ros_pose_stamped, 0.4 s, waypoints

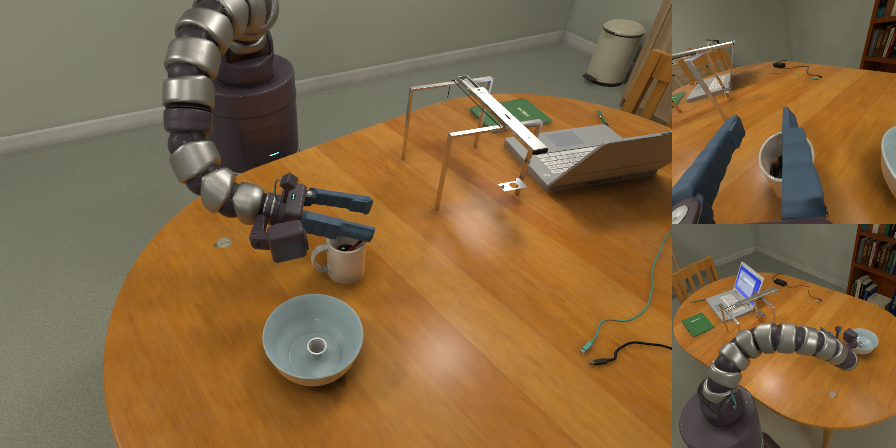R 692 58 123, 44 86 -25, 89 -46 0, 70. Camera 1309 -277 786, -68 29 -68, 40 92 0
pose: {position: {x: 0.6923, y: 0.0583, z: 0.1231}, orientation: {x: -0.674, y: -0.410, z: -0.523, w: 0.322}}
gripper: {position: 0.0696}

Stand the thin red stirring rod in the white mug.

pose: {position: {x: 0.6917, y: 0.0382, z: 0.1645}, orientation: {x: -0.674, y: -0.411, z: -0.523, w: 0.321}}
